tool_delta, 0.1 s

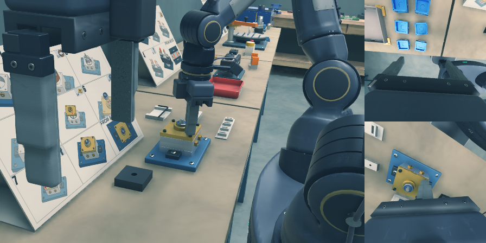R 40 322 777, -2 100 0, 27 1 -96, 0. L -64 118 267, 0 100 0, 28 0 96, 110. Base. Camera 402, 2 36 93, 100 -7 0

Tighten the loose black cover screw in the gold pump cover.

R501500511500501545500 L501500500 B500500500
